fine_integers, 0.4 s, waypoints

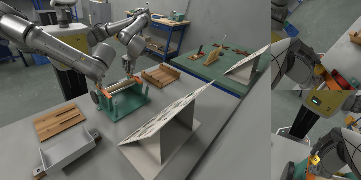R 540 -41 131, 0 -1 -100, -96 28 0, 25, tips 15 30 134, 27 70 136, 6 71 134, -11 46 60. L 538 177 130, 0 -1 -100, 96 -28 1, 24, tips 15 -28 134, 26 -70 135, 6 -67 136, -11 -45 61. Base. Camera 1074 -296 554, -55 56 -62, 67 74 7
53980,-4100,13131,18797,-25103,61,2490,1508,2954,13432,2657,7044,13597,607,7084,13393,-1117,4585,6046,53807,17684,12991,25106,18742,-5,2439,1485,-2813,13432,2628,-7006,13492,613,-6737,13568,-1083,-4497,6139,0,0,0

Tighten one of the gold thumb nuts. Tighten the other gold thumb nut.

53987,-3876,13050,27861,-14546,10,3433,1402,2361,13422,2605,7678,13588,651,7709,13449,-1118,4473,6292,53874,17939,12900,14488,27864,67,3423,1382,-2214,13389,2562,-7557,13485,602,-7572,13574,-1084,-4436,6344,-12,-38,-11
